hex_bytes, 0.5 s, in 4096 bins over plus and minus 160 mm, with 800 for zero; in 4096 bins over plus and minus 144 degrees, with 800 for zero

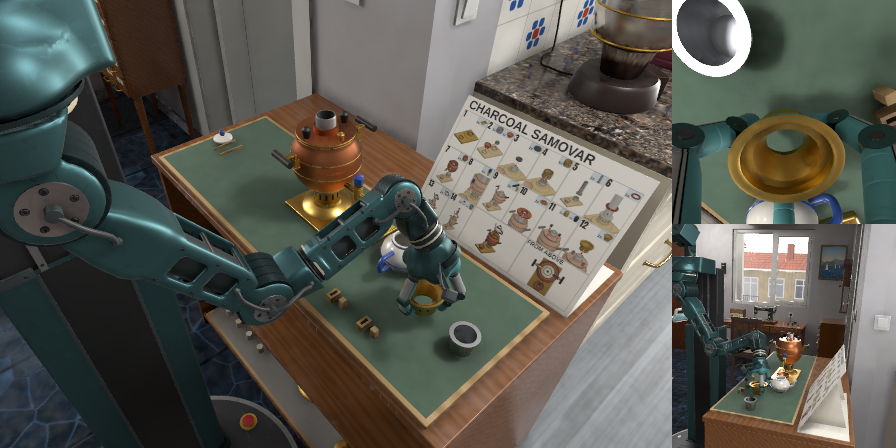R 167 722 588, 0 100 0, -94 0 35, 49, tips 0 -33 151, 29 17 152, -27 16 152. Base. Camera 778, 0 67 74, 100 0 0

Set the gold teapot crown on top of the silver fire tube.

60DA1958E7F78037B2C478008008007ED81380080180D800800800800
